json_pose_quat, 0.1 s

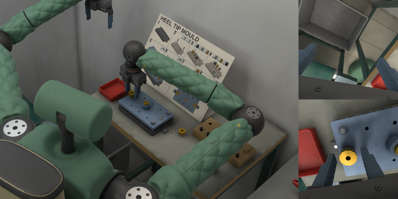R 591 127 72, 0 1 -100, -22 -97 -1, 45. L 797 453 190, 0 0 -100, 0 -100 0, 110. Camera -594 -631 1283, 65 37 -66, 54 -84 6
{"right": {"position": [0.591, 0.127, 0.072], "rotation": [0.003, -0.994, 0.112, 0.000], "gripper": 0.045}, "left": {"position": [0.797, 0.453, 0.190], "rotation": [0.001, 1.000, 0.000, -0.001], "gripper": 0.110}}

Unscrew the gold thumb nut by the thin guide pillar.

{"right": {"position": [0.590, 0.128, 0.071], "rotation": [0.007, -0.994, 0.112, -0.001], "gripper": 0.041}, "left": {"position": [0.797, 0.453, 0.189], "rotation": [0.000, 1.000, 0.000, -0.001]}}
